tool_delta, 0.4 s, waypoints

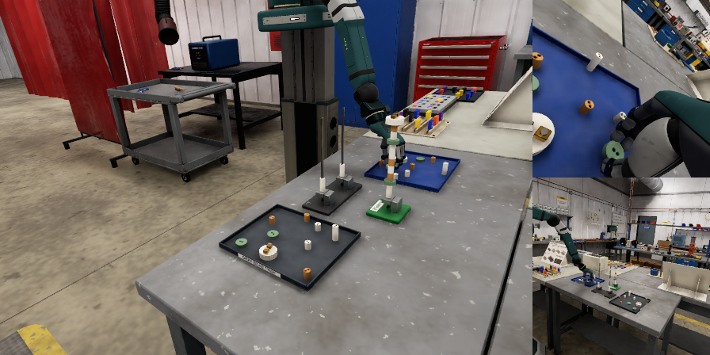R 366 445 1012, 0 100 0, 43 0 -90, 21, tips 15 28 124, 22 64 125, 4 64 125. Base. Camera 473, -3 42 91, 100 8 0

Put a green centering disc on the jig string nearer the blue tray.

R499500487500500500486t501508498i500495499m500498499 B500500500
